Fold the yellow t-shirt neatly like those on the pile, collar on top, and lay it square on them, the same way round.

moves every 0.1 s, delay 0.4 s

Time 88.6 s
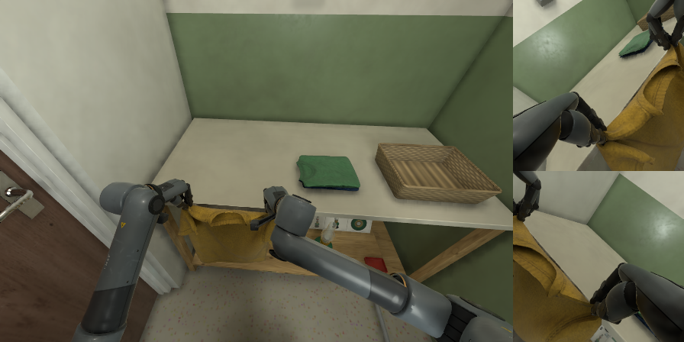C543 R511630343495598520480479596000t515539624i524550625m506551625r487548621e594607266 L444632352507598516459517410000t515460625i524446626m506448626r487453621e427623242 E506543

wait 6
B502500500
B509500500
B521500500
B534500500
B545500500
B553500500
B559500500
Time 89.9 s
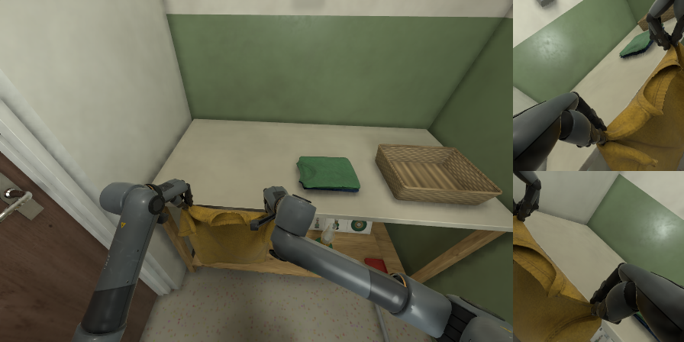C543 R511630343495598520480479596000t515539624i524550625m506551625r487548621e594607267 L444632353507598516459518410000t515460625i524446626m506448626r487453621e427623243 E506543

B562500500
B563500500
B562500499
B557500499
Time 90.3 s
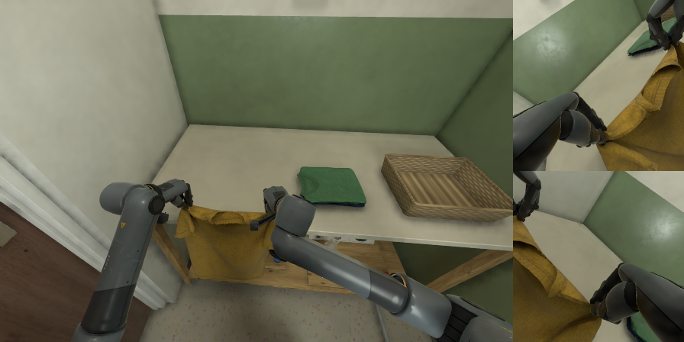C543 R511630343495598520480479596000t515539624i524550625m506551625r487548621e593607263 L444632352507598516459517410000t515460625i524446626m506448626r487453621e427623238 E506543

B550500500
B540500500
B530500500
B517500500
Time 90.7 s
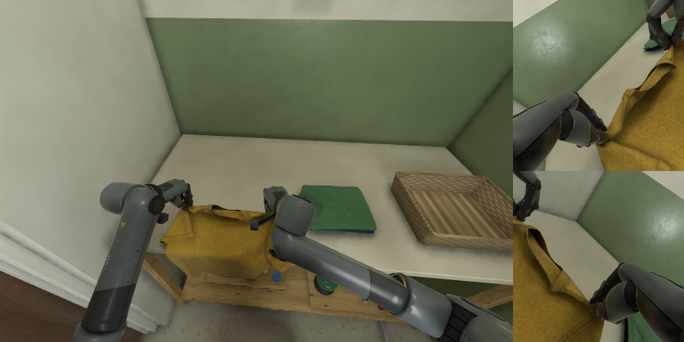C543 R511630343495598520480479596000t515539624i524550625m506551625r487548621e594607266 L444632352507598516459517410000t515460625i524446626m506448626r487453621e427623242 E506543

hold
hold
hold
hold
